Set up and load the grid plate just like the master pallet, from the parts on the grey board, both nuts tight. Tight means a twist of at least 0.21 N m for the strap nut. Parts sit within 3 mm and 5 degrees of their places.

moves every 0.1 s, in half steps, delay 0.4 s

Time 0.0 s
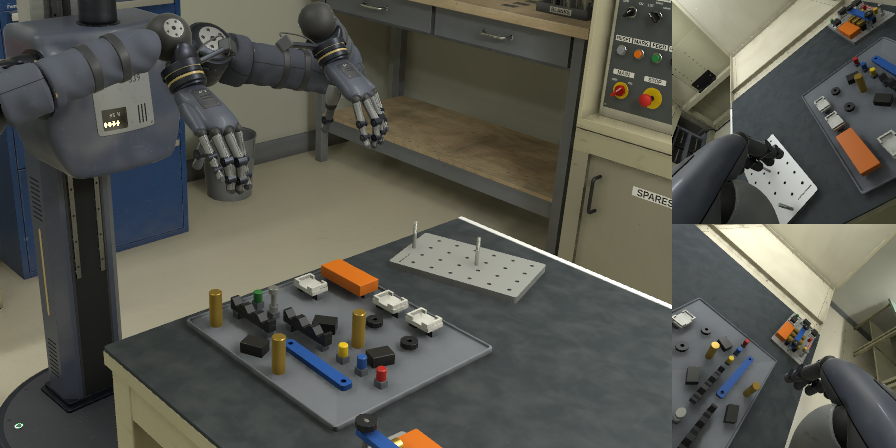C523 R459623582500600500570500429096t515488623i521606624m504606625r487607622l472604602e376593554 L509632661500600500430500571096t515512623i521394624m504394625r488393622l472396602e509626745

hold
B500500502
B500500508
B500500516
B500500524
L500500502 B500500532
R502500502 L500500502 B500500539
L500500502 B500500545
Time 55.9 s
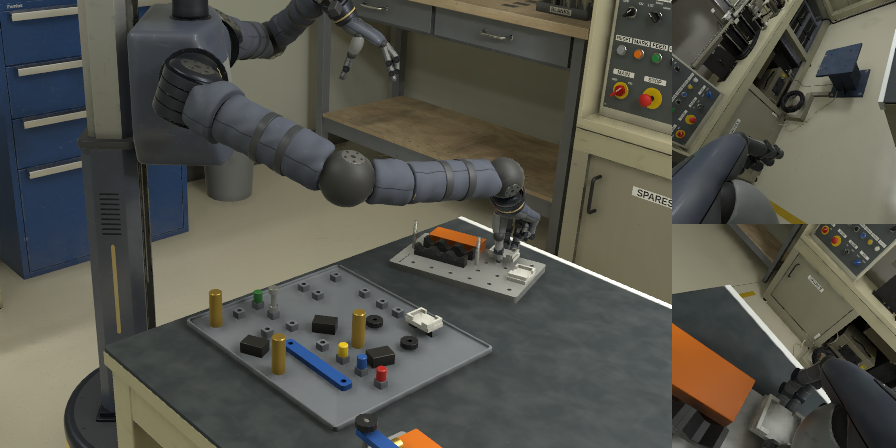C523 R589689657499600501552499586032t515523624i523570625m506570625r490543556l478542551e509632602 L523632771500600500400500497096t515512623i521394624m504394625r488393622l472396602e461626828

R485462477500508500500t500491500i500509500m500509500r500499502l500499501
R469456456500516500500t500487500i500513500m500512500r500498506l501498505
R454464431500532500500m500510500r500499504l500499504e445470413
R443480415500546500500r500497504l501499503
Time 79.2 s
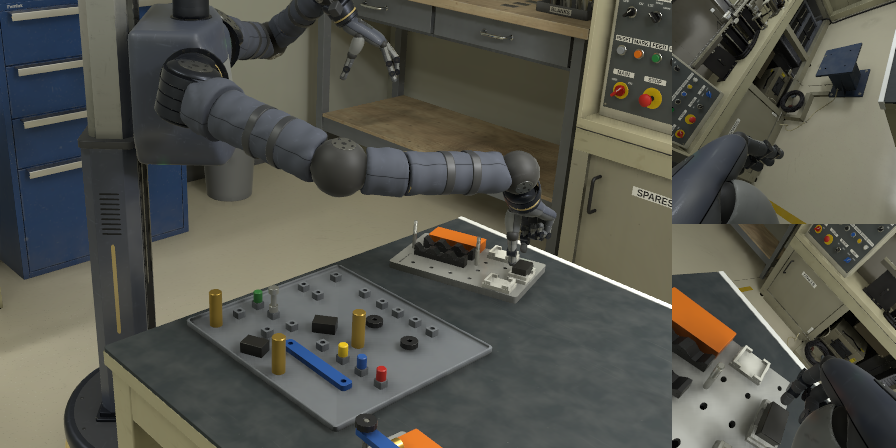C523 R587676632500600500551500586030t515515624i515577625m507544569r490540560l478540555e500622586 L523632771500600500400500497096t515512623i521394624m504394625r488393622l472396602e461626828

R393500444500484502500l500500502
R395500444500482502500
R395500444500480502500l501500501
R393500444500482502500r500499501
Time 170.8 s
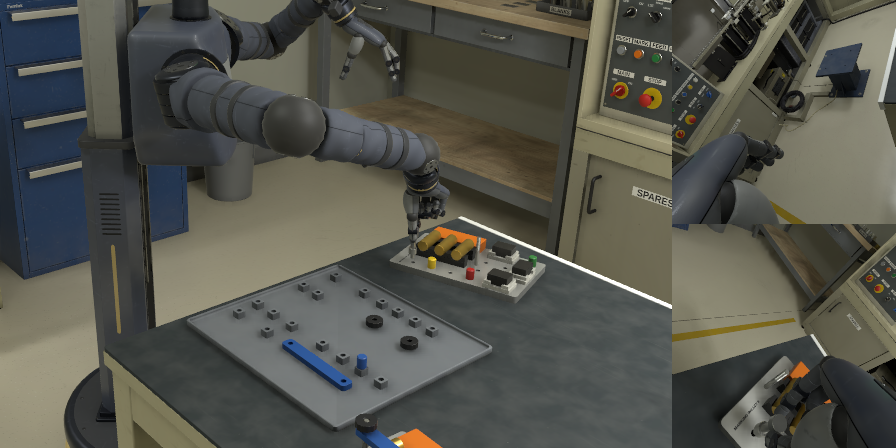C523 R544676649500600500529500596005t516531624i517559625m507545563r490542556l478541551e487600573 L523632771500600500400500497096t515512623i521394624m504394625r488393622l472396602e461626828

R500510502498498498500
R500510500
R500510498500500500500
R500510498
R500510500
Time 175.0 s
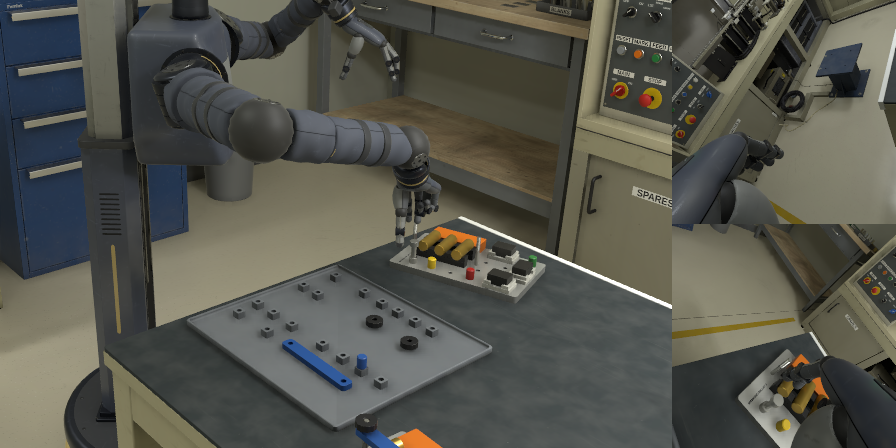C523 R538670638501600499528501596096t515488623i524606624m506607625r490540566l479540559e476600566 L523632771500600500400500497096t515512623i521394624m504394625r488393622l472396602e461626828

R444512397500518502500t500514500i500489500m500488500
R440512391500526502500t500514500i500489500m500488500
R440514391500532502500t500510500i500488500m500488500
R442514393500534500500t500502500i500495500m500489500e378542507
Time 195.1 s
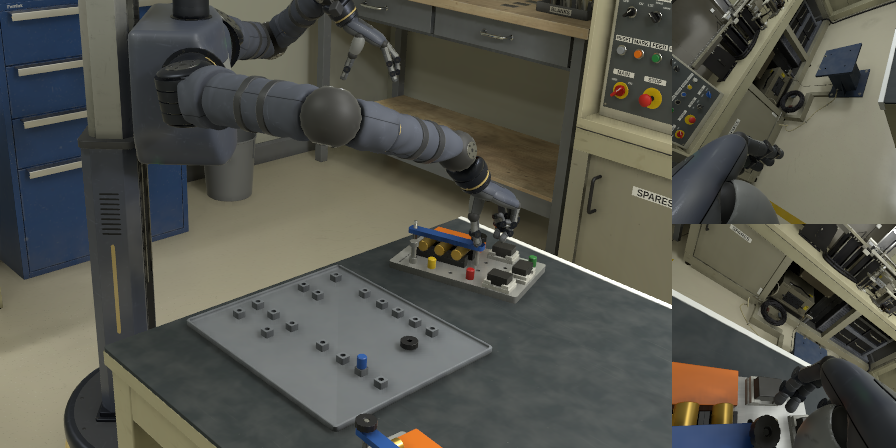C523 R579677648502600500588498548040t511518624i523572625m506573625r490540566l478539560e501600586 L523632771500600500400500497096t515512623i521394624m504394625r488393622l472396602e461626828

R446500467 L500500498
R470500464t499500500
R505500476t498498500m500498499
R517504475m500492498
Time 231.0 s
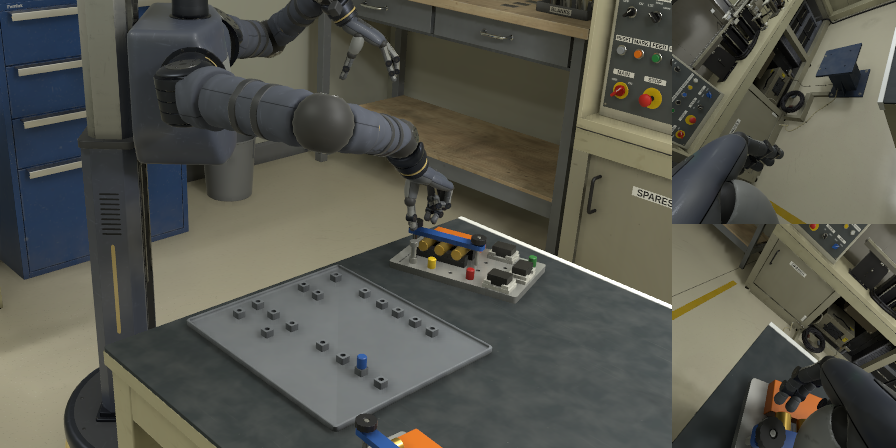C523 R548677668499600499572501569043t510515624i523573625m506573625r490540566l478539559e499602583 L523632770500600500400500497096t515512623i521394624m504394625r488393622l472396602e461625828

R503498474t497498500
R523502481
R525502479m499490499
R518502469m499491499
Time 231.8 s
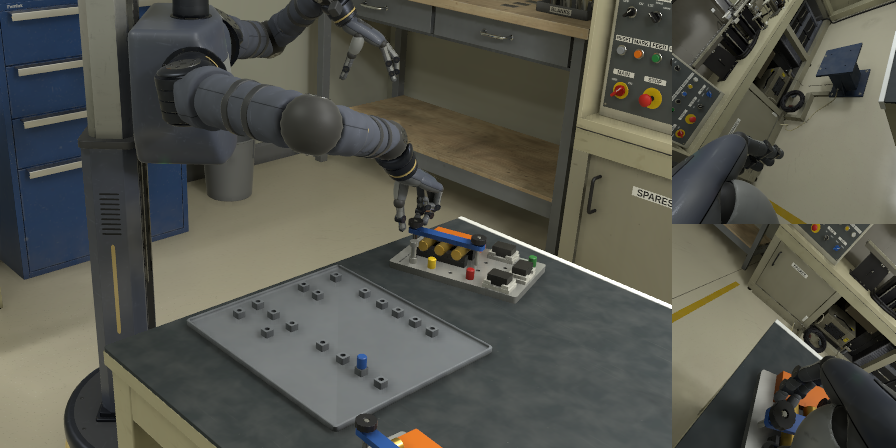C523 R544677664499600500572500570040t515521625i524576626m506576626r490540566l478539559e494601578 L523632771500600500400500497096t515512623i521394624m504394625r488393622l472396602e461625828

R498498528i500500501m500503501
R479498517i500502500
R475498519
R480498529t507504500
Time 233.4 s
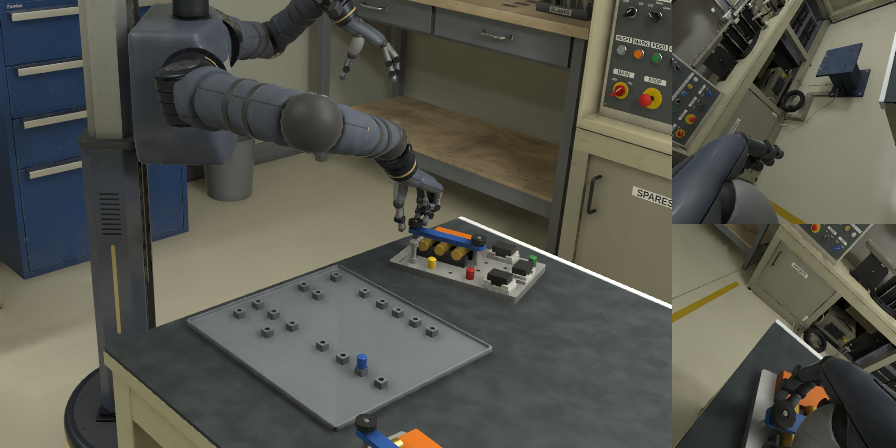C523 R544677664499600500572500570041t515521624i524576625m506576626r490540566l478539559e494601578 L523632772500600500400500497096t515512623i521394624m504394625r488393622l472396602e461626828

R496498526i500501500m500503501
R477498515
R475498519t505503500
R480498529t507504500e511500511
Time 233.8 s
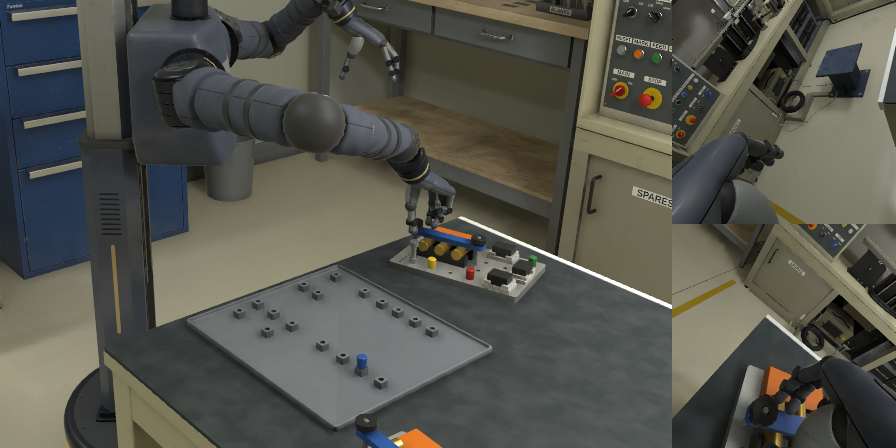C523 R550678663499600500572501569036t515520624i524572625m506570624r490540566l478539559e497601581 L523632771500600500400500497096t515512623i521394624m504394625r488393622l472396602e461626828

R484500535t508506500e515496517
R472498506t507509500
R454498463t503508500
R469498454t499501500
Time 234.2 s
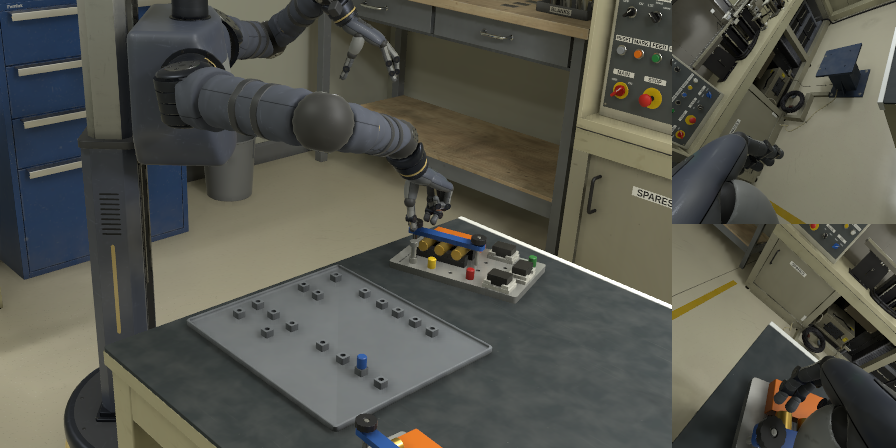C523 R548678667499600499572501569042t510516624i524573625m506573625r490540566l478539559e499601583 L523632770500600500400500497096t515512623i521394624m504394625r488393622l472396602e461626828

R503500474t497498500
R523504481
R525502479m499490498
R525500481m500491498
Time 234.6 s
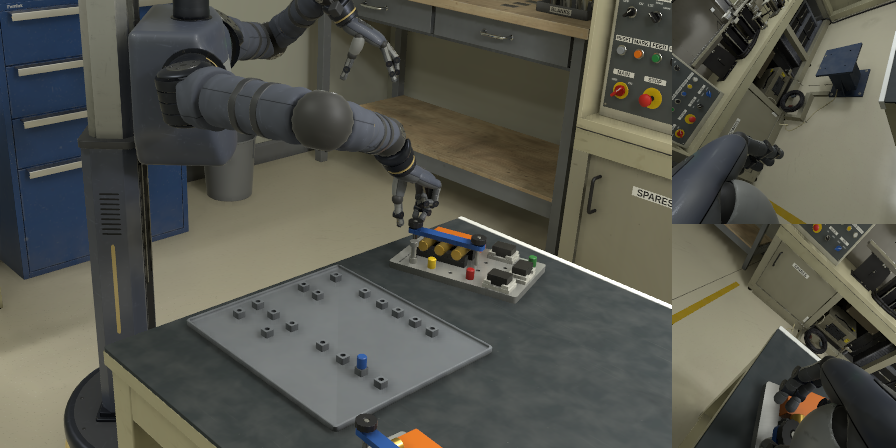C523 R541677668499600499572501569036t518522624i524573625m506573625r490540566l478539559e496601580 L523632771500600500400500497096t515512623i521394624m504394625r488393622l472396602e461626828

R529502488i499497500m500493498
R522502499i499495500m500499500
R510500503m500503501
Ri500499500
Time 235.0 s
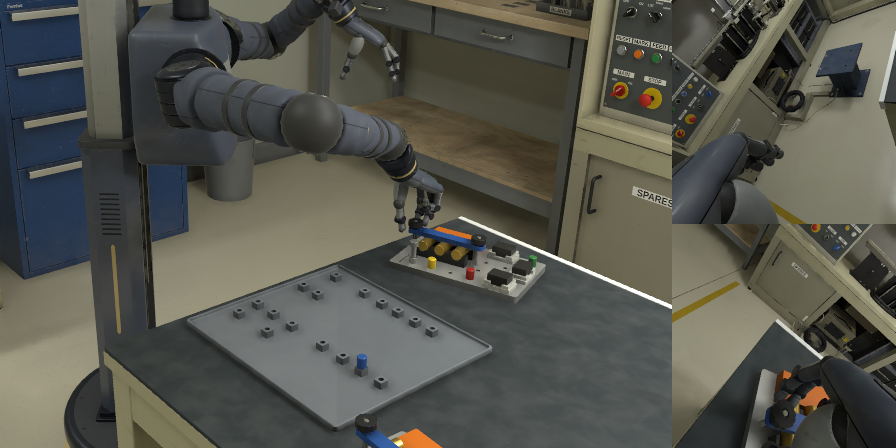C523 R544677663499600500572501569040t515521624i525576626m506576626r490540566l478539559e494601578 L523632771500600500400500497096t515512623i521394624m504394625r488393622l472396602e461626828

hold
Ri500501500
R493500510
R485500525
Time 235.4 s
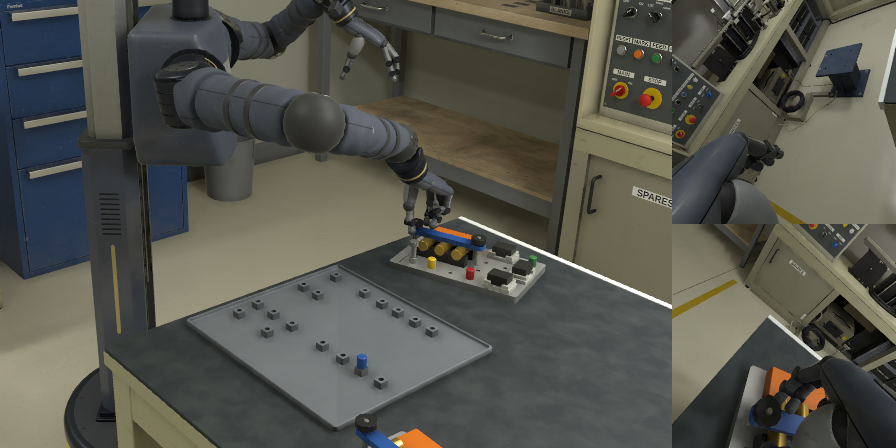C523 R548678662499600500572501569036t515521624i524573626m506571625r490540566l478539559e495601579 L523632771500600500400500497096t515512623i521394624m504394625r488393622l472396602e461626828

R489500521
R494500508
R498500500
hold
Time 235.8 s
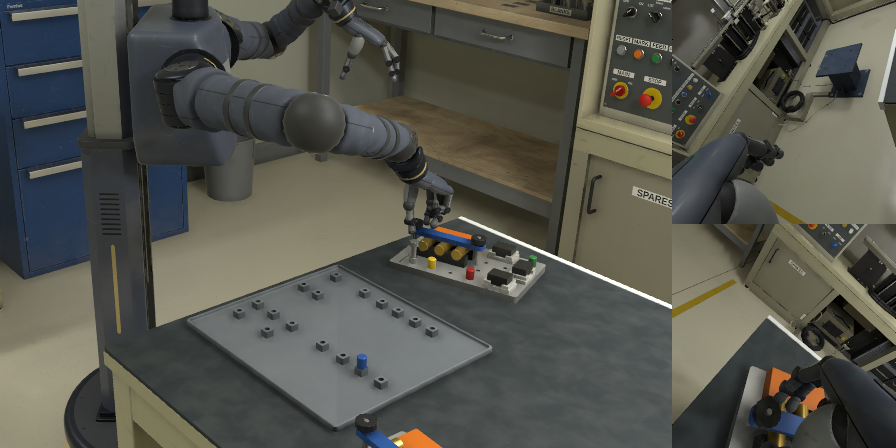C523 R547677663499600500572501569038t515521624i524573626m506573625r490540566l478539559e495601579 L523632771500600500400500497096t515512623i521394624m504394625r488393622l472396602e461626828

Rt500502500i500496500m500497500
Rt500505500i500494500m500495500
Ri500494500m500495500
Rt500504500i500494500m500495500
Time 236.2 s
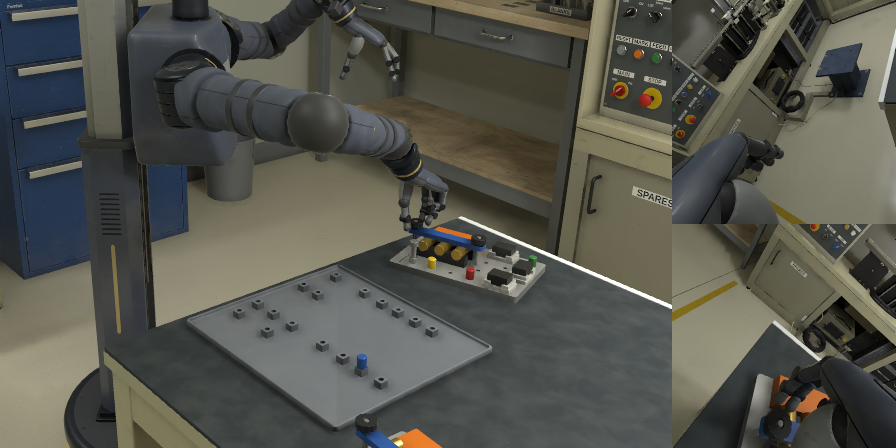C523 R546677666499600500572501569038t515521624i524573626m506573625r490540566l478539559e496601581 L523632771500600500400500497096t515512623i521394624m504394625r488393622l472396602e461626828

Rt500499500i500494500m500495500
Ri500494500m500495500
Ri500499499m500495500
Rt500505499i499495498m500498499
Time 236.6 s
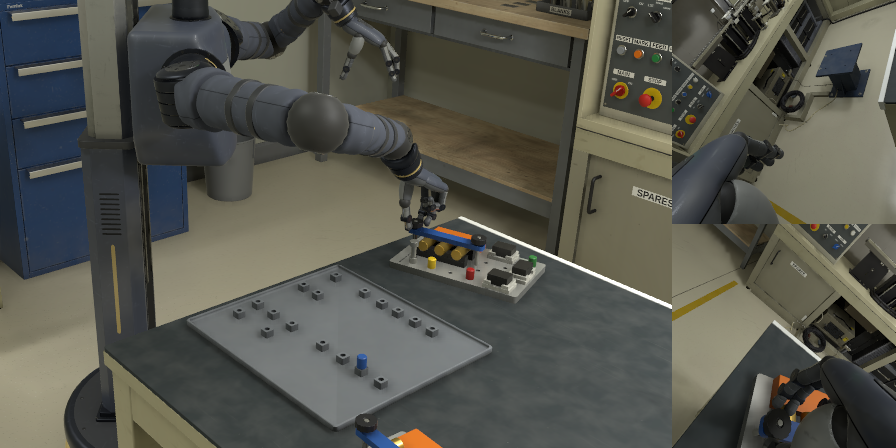C523 R546677666499600500572501569028t515524624i524567626m506568625r490540566l478539559e496601581 L523632771500600500400500497096t515512623i521394624m504394625r488393622l472396602e461626828

Rt501518496i498490497m500494497r500501498l501500499
Rt502527492i498485496m499489495r500500497l501500497
R498500500500502500500t502522494i498487496m499490496r500500497
R498500500500528500500r500500497l501500498
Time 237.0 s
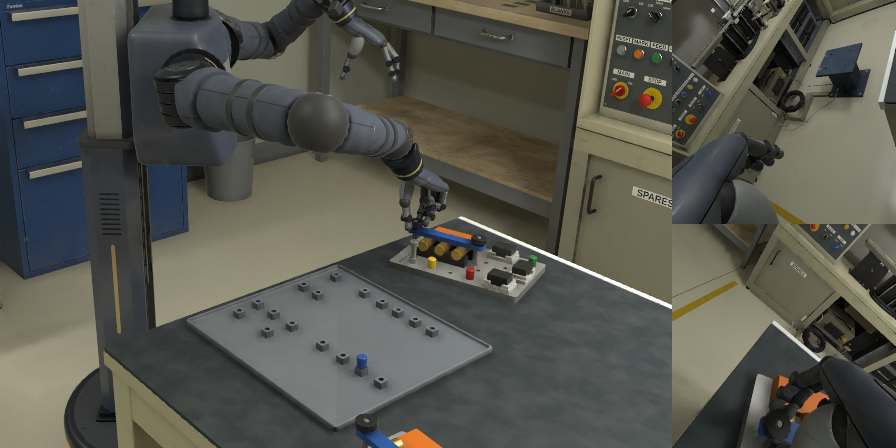C523 R546677666499600500572501569026t515523624i524564626m506563626r490540566l478539559e496601581 L523632771500600500400500497096t515512623i521394624m504394625r488393622l472396602e461626828

R498500500498560500500t503520494m500491496r500500497l500500498
R500500500498580500500t504523493i498485495m500490496r500500497l500500498
R500500500500590500500t505526491i497484494m500488495r500500497l500500498
R500500500500596500500t505529489i497482493m500487494r500501497l500501498e549518557
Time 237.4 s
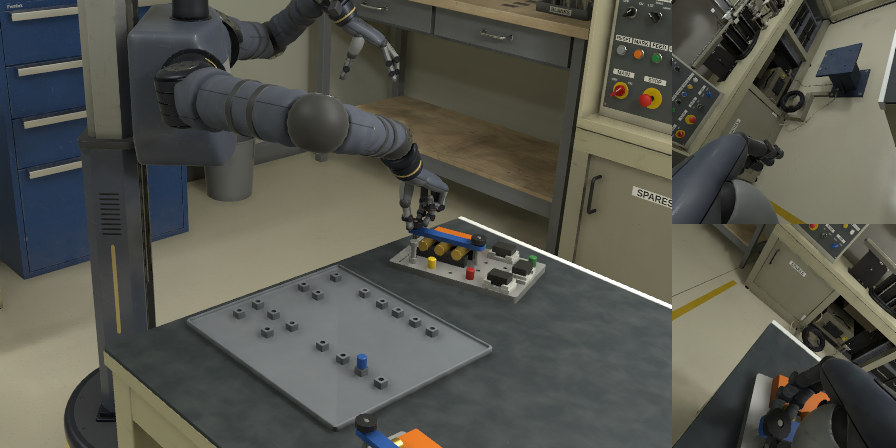C523 R546677666499600500575501566022t514526624i524564626m505563625r490540563l479540556e496601581 L523632771500600500400500497096t515512623i521394624m504394625r488393622l472396602e461626828

R500500500498598498500m500488494l500501498
R500500502498598498500l500501498e555516579
R500500502498598500500r499501499
R500498500498578500500
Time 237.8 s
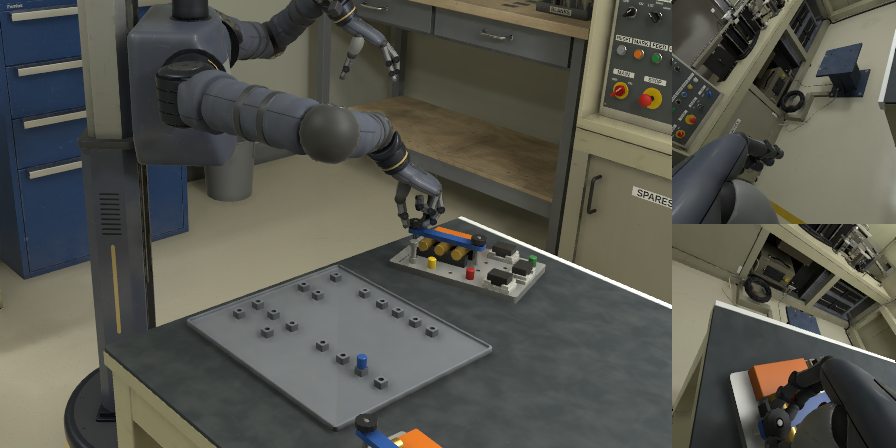C523 R546678665499600500599501511021t514527624i524563626m506562625r490540559l479540554e501607585 L523632771500600500400500497096t515512623i521394624m504394625r488393622l472396602e461626828

R500498496498540500500t511528490i495485494m500485493r500501499l500501499
hold
hold
Rt512528490m499482493r500501499 L498498498
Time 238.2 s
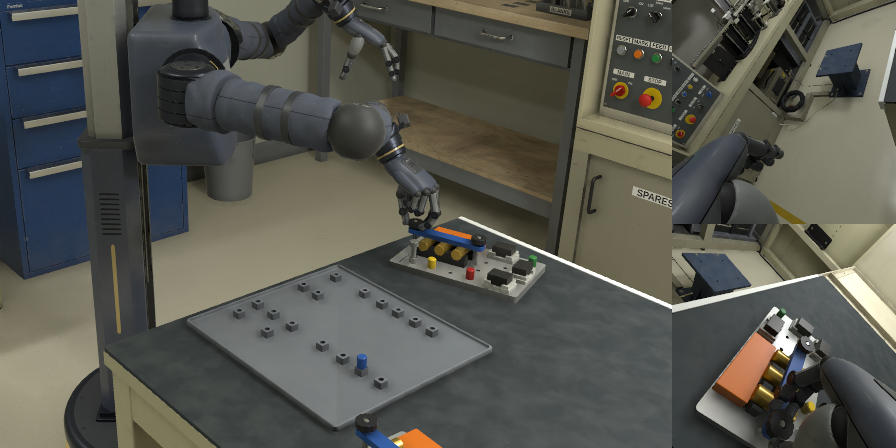C523 R546678666499600501582501442020t510528623i526561625m506565625r490541557l478541552e512611601 L523632771500600500400500497096t515512623i521394624m504394625r488393622l472396602e461626828

R498500498500500500500
hold
Rt511528490i494485494
R500500498
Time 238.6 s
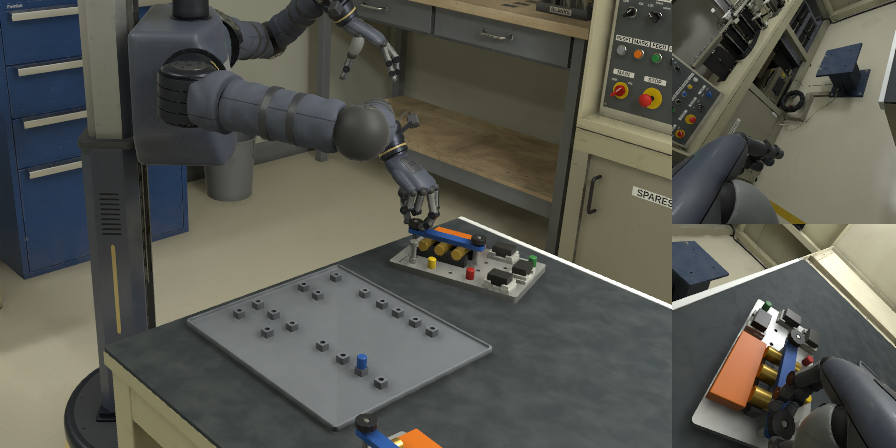C523 R546678666500600501576501435020t511528623i527560625m506565625r490542556l478542551e514612605 L523632771500600500400500497096t515512623i521394624m504394625r488393622l472396602e461626828

R500500500500500500500m500484493
R498500498t507527489m501482492
Rt499524490
hold
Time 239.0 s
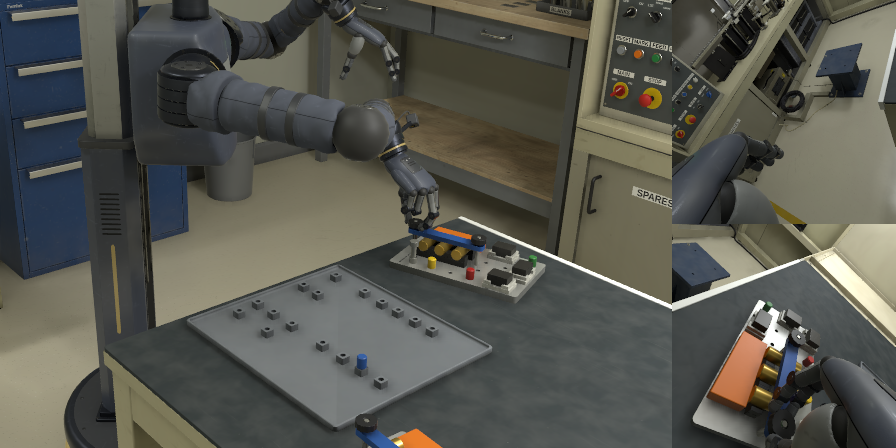C523 R546678667500600501576501435020t514528624i526560625m505566625r490543556l478542551e513612605 L523632771500600500400500497096t515512623i521394624m504394625r488393622l472396602e461626828

Rt496524491
R496500498498484502500t497513496i499492497m499491496
R494498494496446502500t499500500i501500500m499499500
R494498494498416502500t500498500i500502500m499502500e462480430
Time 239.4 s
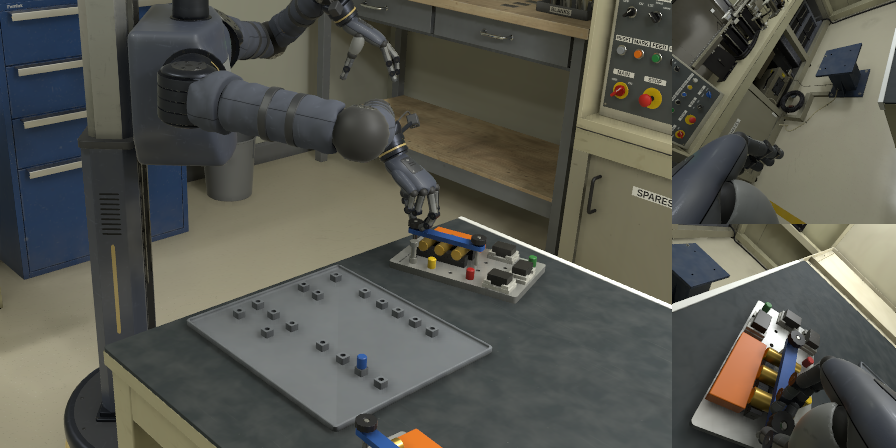C523 R546678666501600501576500435017t523531623i523560625m506564625r490543556l478542551e513613604 L523632771500600500400500497096t515512623i521394624m504394625r488393622l472396602e461626828

R496500494500404502500t498497500i500503500m500503500
R498500494502402500500t497496500i500503500m500504500e443478421
R498500496502402500500t495493500i500509500m500507500r500499502l500499501
R498498500502406500500t492493501i500509500r500499504l500498504
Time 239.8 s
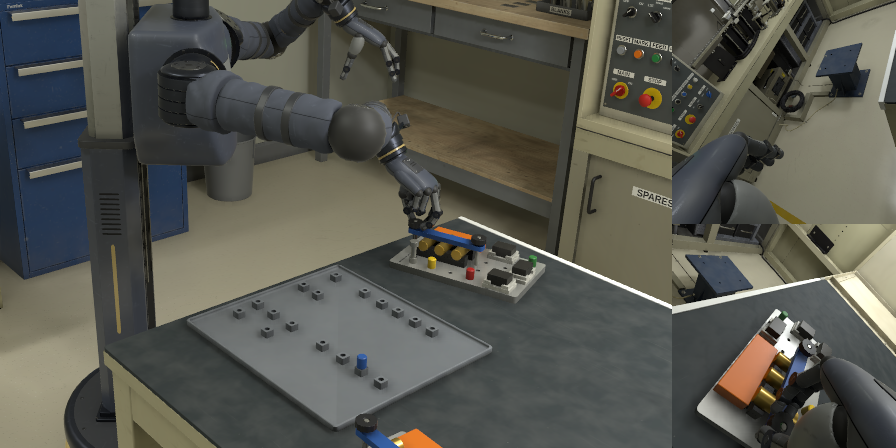C523 R546678666499600499591500458017t526530623i524561625m506564625r490543556l478542551e512611601 L523632771500600500400500497096t515512623i521394624m504394625r488393622l472396602e461626828

R500498500502414500500t492495501i500507500r500498507l501497504e466472466
R500500500502422500500t495499501i500502500m501502501l501499505
R502498502502448498500r500500504e492474494
Rt499501500r500500502l500500503
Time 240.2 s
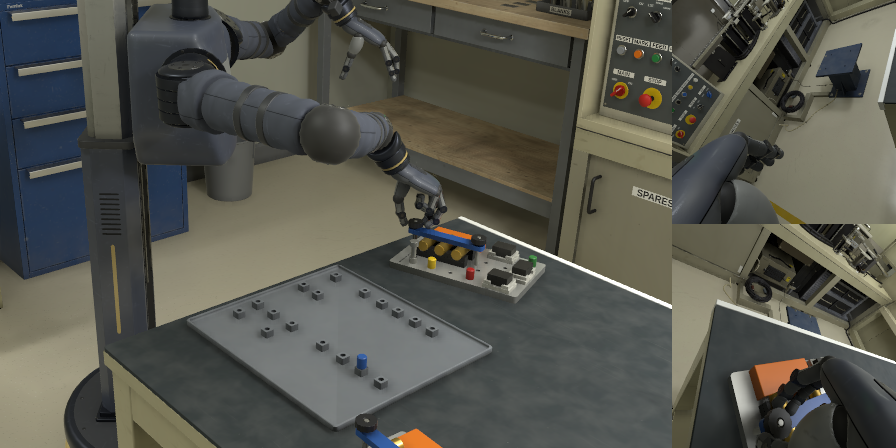C523 R546678666498600499593502537033t521522624i524570625m506571624r490542558l478541552e499606583 L523632771500600500400500497096t515512623i521394624m504394625r488393622l472396602e461626828

Rr500500502
Rr500500502l500500502
Rt499503500i500498500m500497500
R500498500t500505500i500496500m500495500
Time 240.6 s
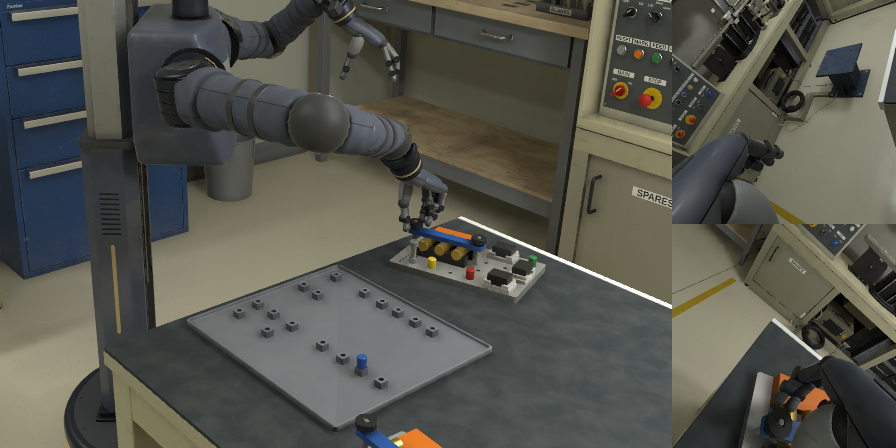C523 R546678666499600499573501569037t516521625i524573625m507573625r490541564l479539557e497601581 L523632771500600500400500497096t515512623i521394624m504394625r488393622l472396602e461626828

Rt500505500i500496500m500495500
Rt500505500i500496500m500495500
Rt500499500i500496500m500495500
R500500500i500496500m500495500
Ri500496500m500497500
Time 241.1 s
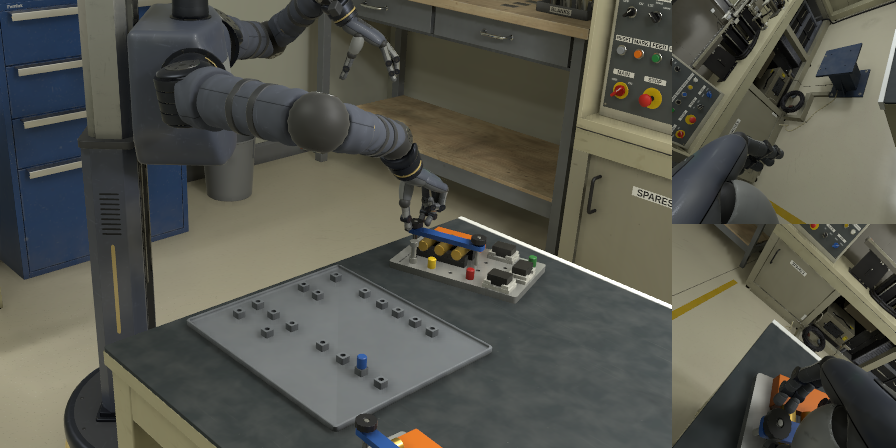C523 R546678666499600499573501569032t515524624i524571625m507570625r490541566l478539559e497601581 L523632771500600500400500497096t515512623i521394624m504394625r488393622l472396602e461626828

Ri500495500m500500499
Rt501510498i500497499m499495498
Rt502522494i499492497m499490496r500500497l501500498
R498500500500502500500t503532489i498486495m499485494
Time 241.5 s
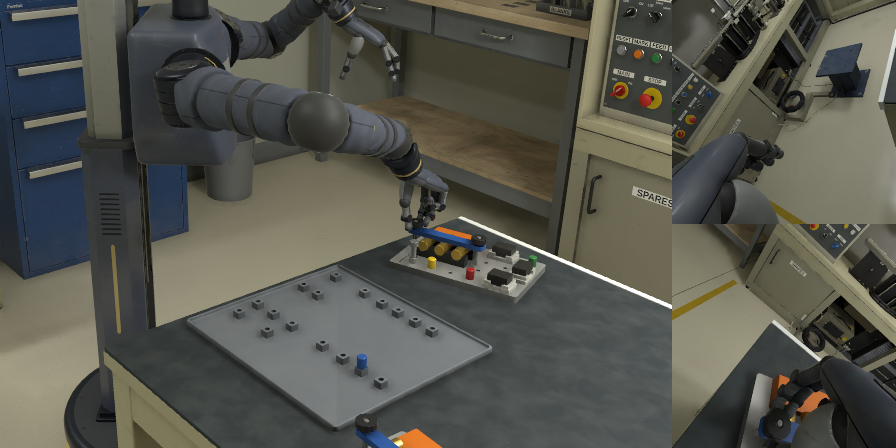C523 R546677666500600499573501569027t515523625i524565625m507564626r490541566l478539559e497601581 L523632771500600500400500497096t515512623i521394624m504394625r488393622l472396602e461626828

R498500500500526500500t503529490r500500497l501500497
R498500500500560500500t503522493i498489496m500489495r500500497
R500500500500580500500t504524492i497487496m500488495l500500498
R500500502500590500500t505527490i497486495m500486494r500500497l500500498
R500500502500596500500t505529490i497485495l500500498
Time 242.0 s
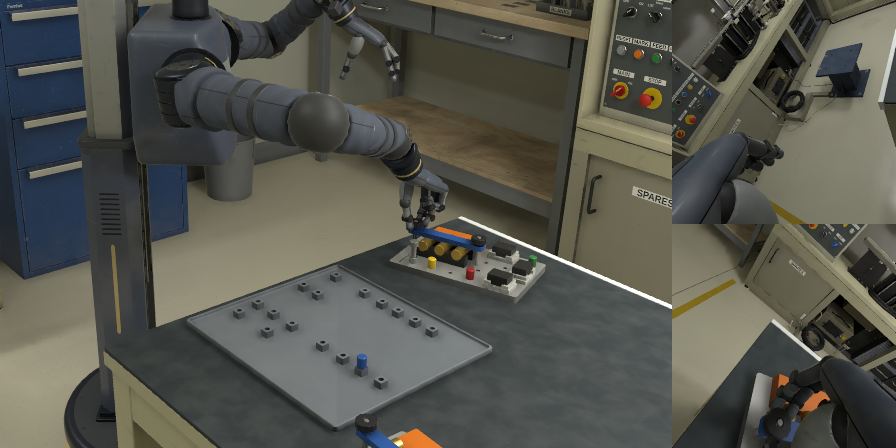C523 R546678665499600499578501563021t514527624i524564625m506562625r490541563l479539557e497602581 L523632771500600500400500497096t515512623i521394624m504394625r488393622l472396602e461626828

R500500502498598500500t504529489r499500497l500501498e556516571
R500500502498598500500m499486494l500501498
R502500502498598500500t505529489r500501498l500501498e549518581
R502498502498578500500
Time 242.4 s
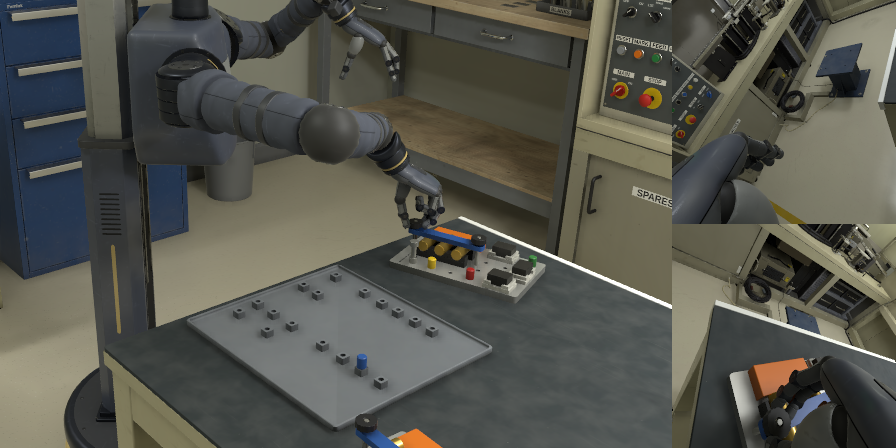C523 R546678665499600500599501510021t514527624i524564625m507562625r491541560l479539555e501607585 L523632771500600500400500497096t515512623i521394624m504394625r488393622l472396602e461626828

R500498502498540498500
Rt507530489i498486495r499501499l500501499
hold
hold
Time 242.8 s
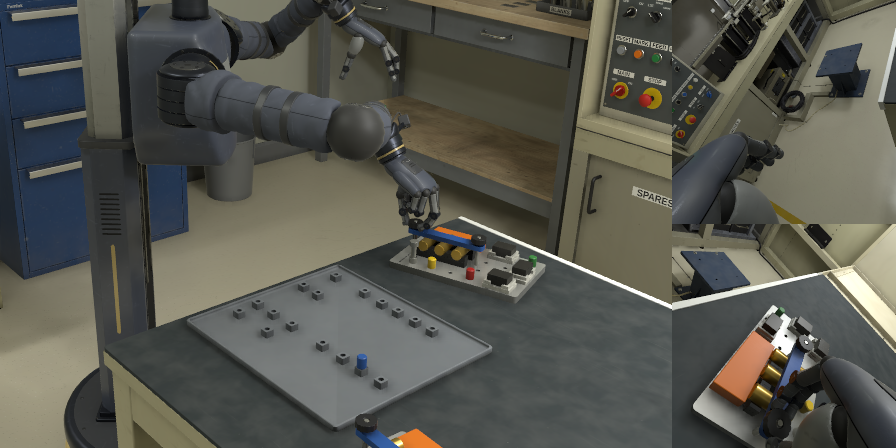C523 R546678665499600500581501442021t513527624i523563625m506562625r490541557l478541552e511611600 L523632771500600500400500497096t515512623i521394624m504394625r488393622l472396602e461626828

R504500502500460502500t503517496i499492498m499492497
R504500502500418502500t500502500i500499500m500499500e468478440
R502500502502404500500t499499500i500501500m500502500r501500500
R502500502502402500500t499498500i500503500m501503500e450480427
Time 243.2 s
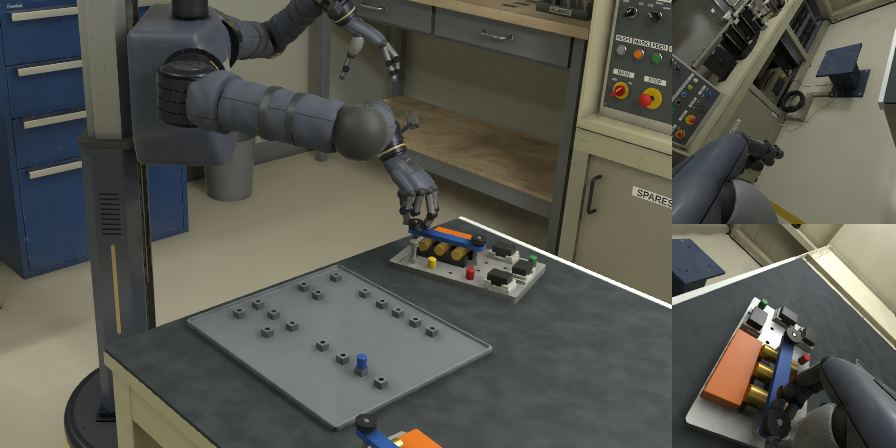C523 R545678665500600500575500434021t514527624i524563625m506562625r490542556l478542551e513612605 L523632771500600500400500497096t515512623i521394624m504394625r488393622l472396602e461626828

R500500502502402500500t500498500i500504500m500504500
R498500500502406500500t500495499i500507500m500508500r500499502l500499501
R498500498502414500500t501496499i500505500m500507500r499499504l500500503e460482458
R500500500502422500500t501499500m500506500l500499503e477466479
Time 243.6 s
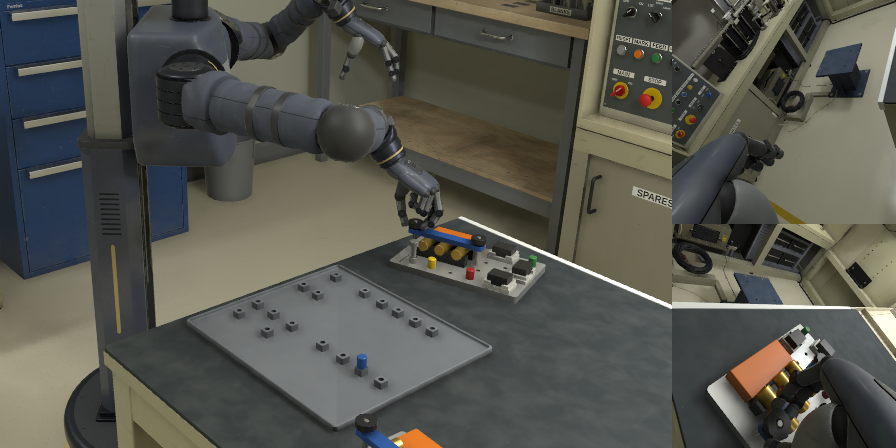C523 R546678665499600499599501486025t514524625i524565625m506564625r490542556l478542551e508609594 L523632771500600500400500497096t515512623i521394624m504394625r488393622l472396602e461626828

R502498500502440500500i500501500r500499506l501497504
R502496500502470500500m500501500l501498505
Rr500500504
Rr500500502l500501503
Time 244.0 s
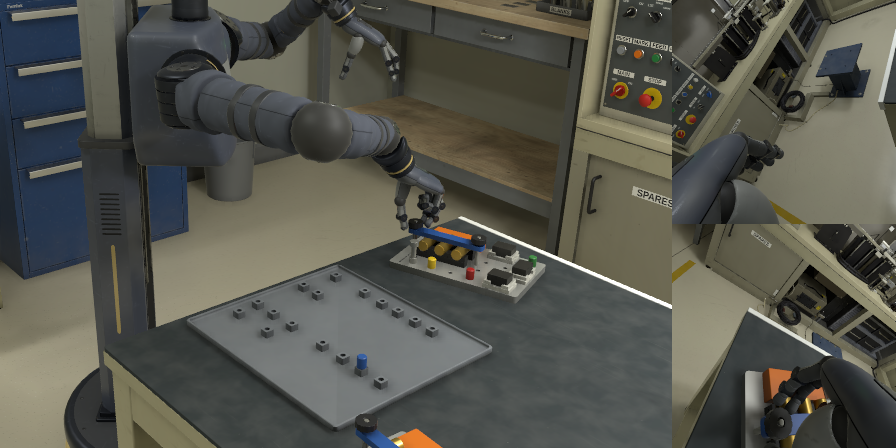C523 R545678666499600499585501553036t514520624i524571625m506571625r490541559l478541553e498605582 L523632771500600500400500497096t515512623i521394624m504394625r488393622l472396602e461626828

Rr500500502l500500502
Rt501505500i500495500m500496500
hold
Rt500505500i500495500m500496500
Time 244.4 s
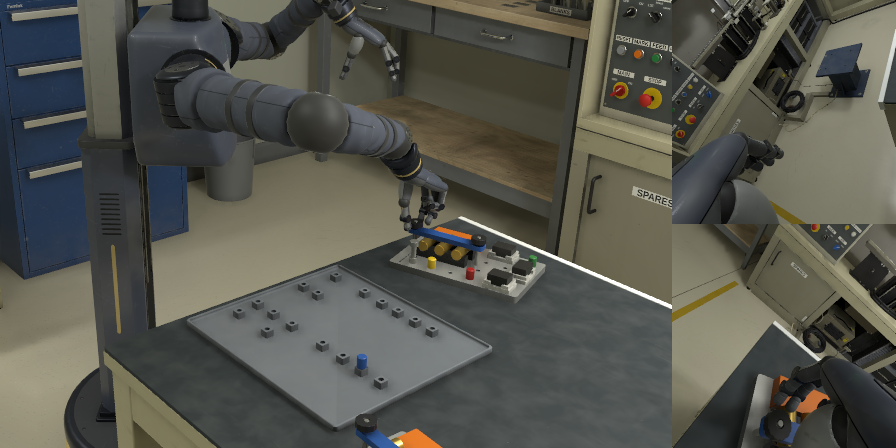C523 R546677666500600500572501569037t514521624i524572625m506573625r490540565l479539558e496601581 L523632771500600500400500497096t515512623i521394624m504394625r488393622l472396602e461626828

Rt500499500i500495500m500496500
Rt500499500i500495500m500496500
Ri500497500m500496500
Ri499500500m500496500
Rm500495500
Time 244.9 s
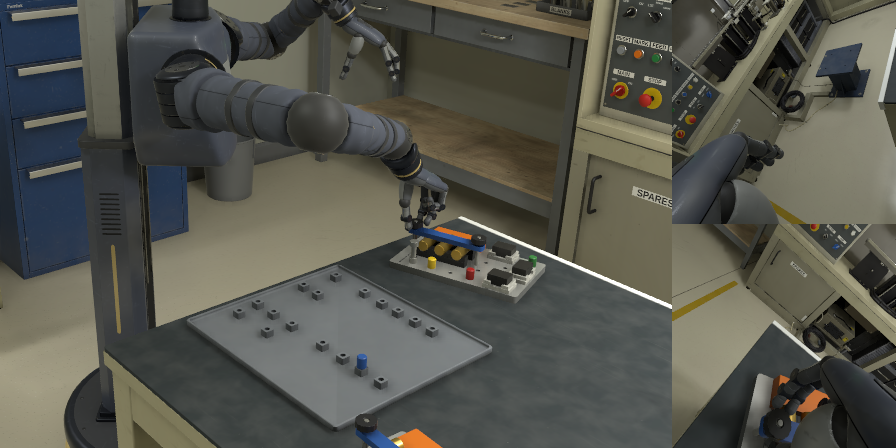C523 R546677666499600500572501569028t515525625i524567625m506569625r490540566l478539560e496601581 L523632771500600500400500497096t515512623i521394624m504394625r488393622l472396602e461626828

Rt500507499i499496499m500498499
Rt501517496i499490497m500494497r500500497l501501498
Rt502526492i498486496m500489495
Rt502522493i498488496m500490496r500500497l501500497
R500500500500516500500t502521494r500500497l500500497
R500500500500548500500r500500497
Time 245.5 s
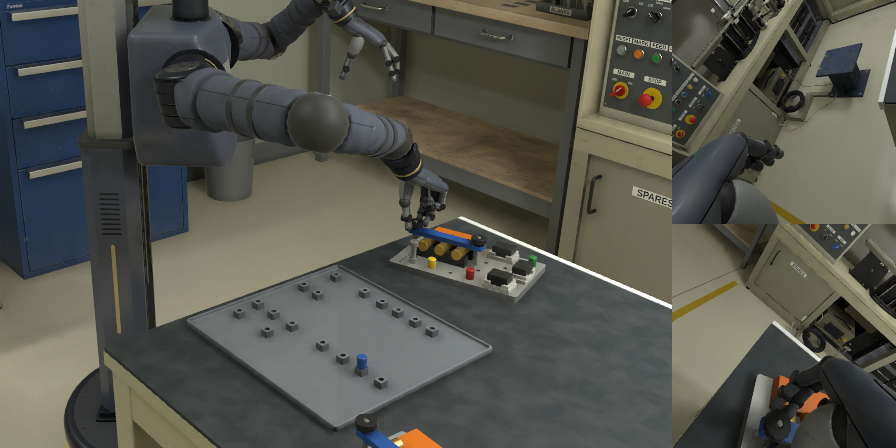C523 R546677666499600500572501569025t515524625i524565626m506564626r490540566l478539560e496601581 L523632771500600500400500497096t515512623i521394624m504394625r488393622l472396602e461626828

R500500498498572500500r500500497l500500498
R500500498498584500500t503522493i498488496r500500497l501501498
R502500500500590500500t504525492i498486496m499488495l501501498
R502500500500592500500t504528490i498485495m499487494r500501498l500501498e549514559
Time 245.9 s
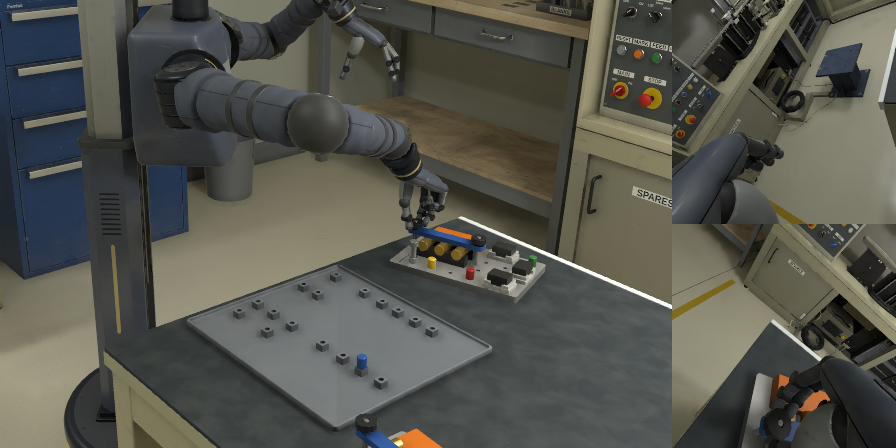C523 R546677666499600500576501565022t515527624i524563625m506564625r490540562l479539556e496602581 L523632771500600500400500497096t515512623i521394624m504394625r488393622l472396602e461626828

R500500498498592500500t504529489i498484494m499487494r500501498l500500498
R500500500498592500500t505530489l500501498
R502500500498584500500r499501499e540518570
R500500500498550500500
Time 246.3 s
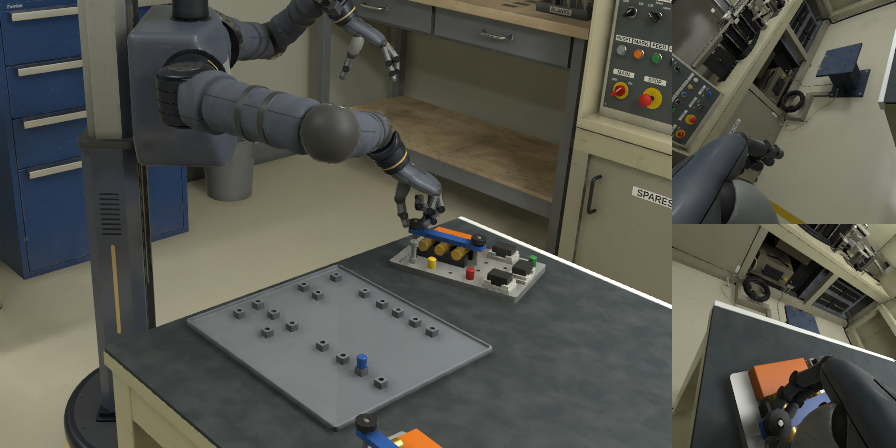C523 R546677666499600500600501510022t514527624i524563625m506563625r490540559l479540554e502607587 L523632771500600500400500497096t515512623i521394624m504394625r488393622l472396602e461626828

hold
Ri496486495r500502499l500500499
Rt506522493i497490496m500491496
R500500500500492500500t504515496i498493498m500494498r500501500
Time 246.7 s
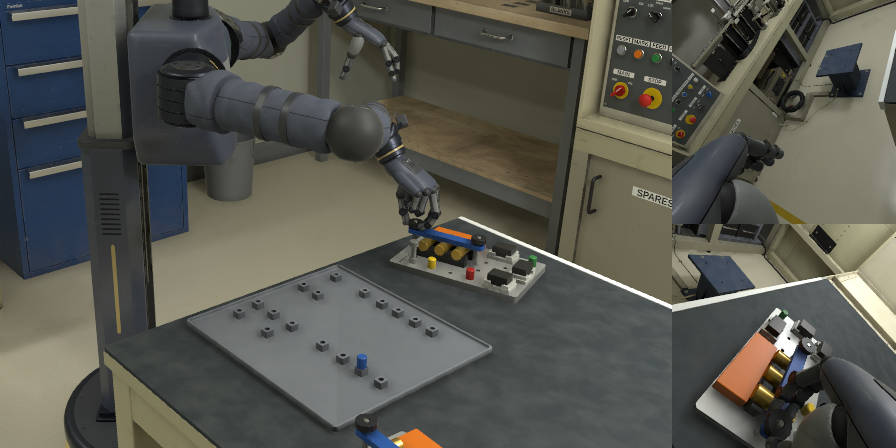C523 R546678665499600500583501445021t513527624i525562625m506563624r490541557l479541551e512611601 L523632771500600500400500497096t515512623i521394624m504394625r488393622l472396602e461626828

R502500500500458500500t501505499i500497499m500498499r500499500l500500501
R502500500500424500500t499499500i501500500m500501500e469478442
R500500500500410500500t499499500i501502500m500502500r500499500
R500500500502408500500t499498500i501503500m500503500
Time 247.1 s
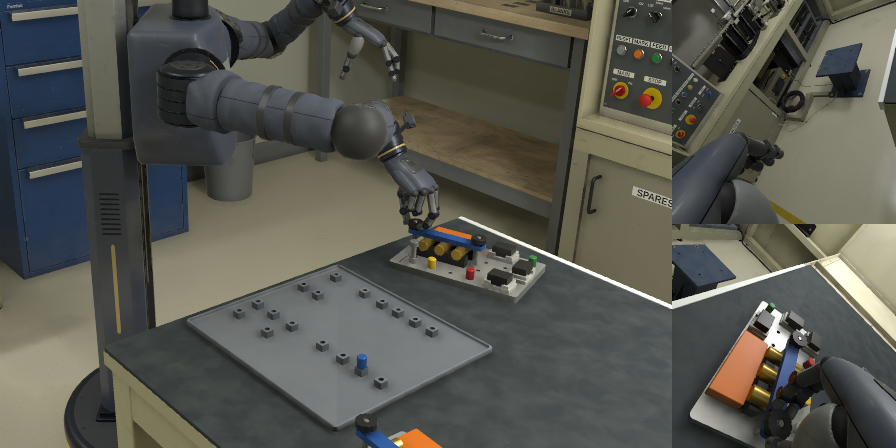C523 R546678666499600500580501439021t514527624i524563625m506563624r490543556l478542551e513612603 L523632771500600500400500497096t515512623i521394624m504394625r488393622l472396602e461626828

R500500500502408502500t499497500i500505500m500504500r500499501e448484435
R498500500502410500500t501495499i499507500m500506500r500498503l500500501
R500498500502414500500t501498500r500499506l501498503e466474466
R498500498502422502500m500503500l501497504e479462483
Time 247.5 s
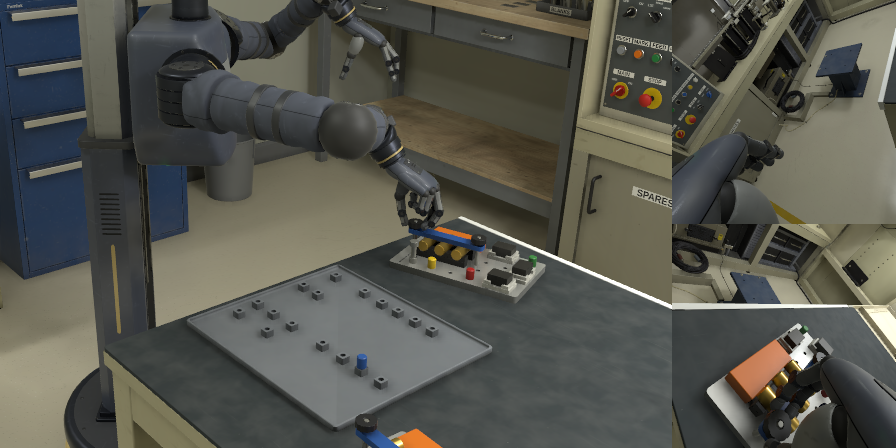C523 R546678666499600499599501483025t514524625i525564625m506565625r490542556l478542551e507608593 L523632771500600500400500497096t515512623i521394624m504394625r488393622l472396602e461626828

R502500500502448500500t501501500m501502501r500500503l501498505
R502498500502480500500t501501500r500500502
R500498500502496500500r500500502l500501503
Rr500500502l500500502
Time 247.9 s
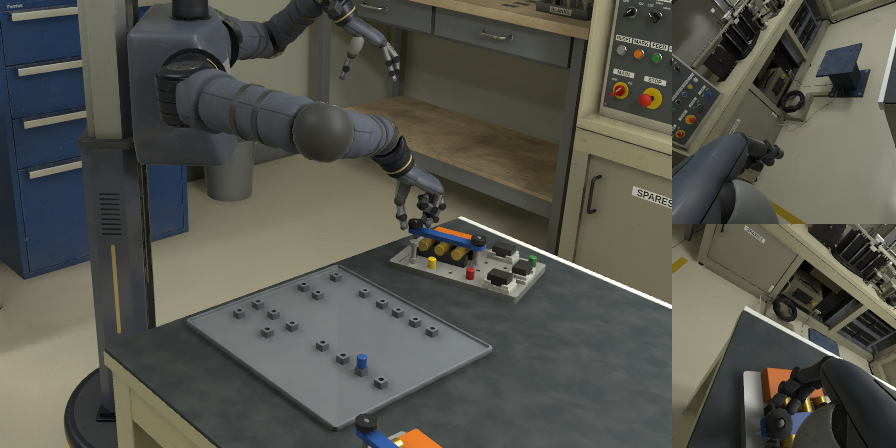C523 R546678666499600499587501550036t514520624i524571625m506570625r490540560l478541553e498604582 L523632771500600500400500497096t515512623i521394624m504394625r488393622l472396602e461626828

Rt500502500i499498500m500498500r500500502l500500502
Rt500505500i499495500m500494500r500500502
Ri500495500
Rt500504500i500495500m500494500
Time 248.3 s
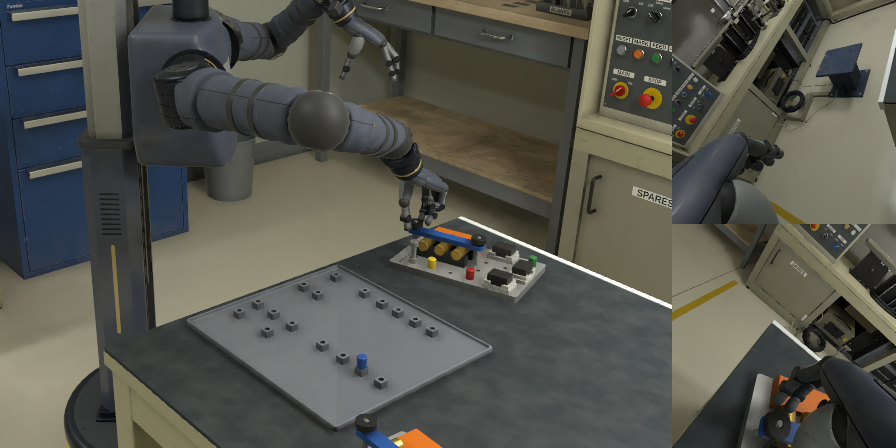C523 R546677666500600499572501569036t515521624i524572625m507572625r490540564l479539558e496601581 L523632771500600500400500497096t515512623i521394624m504394625r488393622l472396602e462626828

Rt500499500i500495500m500494500
Ri500495500m500494500
Rt500503500i500499500m500498499
Rt501516497i499494498m499493497r500500498l500500498
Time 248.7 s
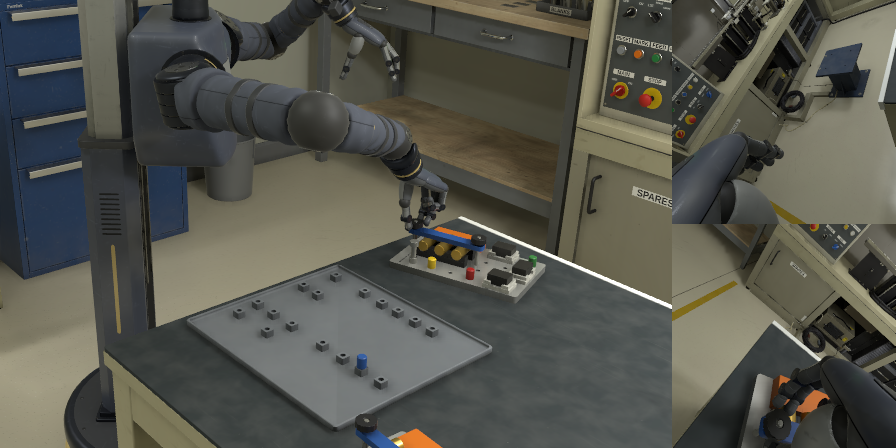C523 R546677666500600500572500569028t515524624i524568625m507567626r490540566l478539560e496601581 L523632771500600500400500497096t515512623i521394624m504394625r488393622l472396602e462626828

Rt503527492i498489496m499489494r500500497l501500497
Rt503531489i498486495m499485493r500500497
Rt502525492i498488496m499488495r500500497l501501497
R500500500498524500500t502520494i498490497m500490496r500500497
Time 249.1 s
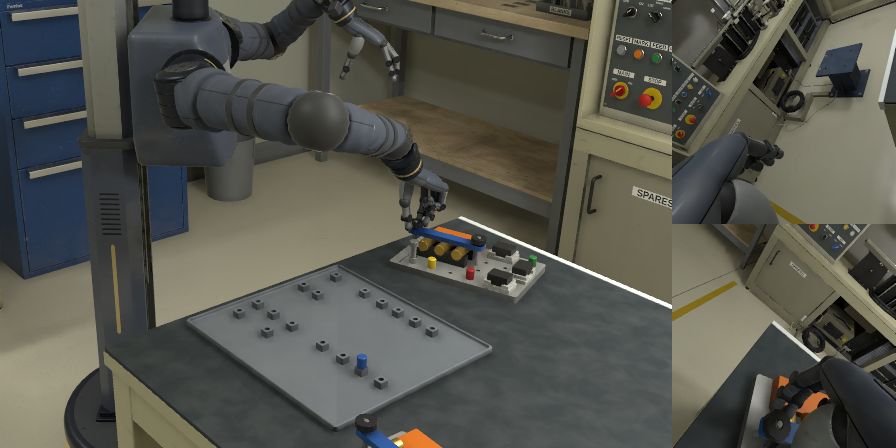C523 R546677666500600500572500569025t515524625i524564626m507564626r490540566l478539560e496601581 L523632771500600500400500497096t515512623i521394624m504394625r488393622l472396602e461626828

R500500500498558500500r500500497l500500498
R502500498500578500500r500500497l500500498
R502500498500586500500t502523492i499489496m499488495l500500498
R500500500500590500500t503526490i498487495m499487494r500501497l500501498
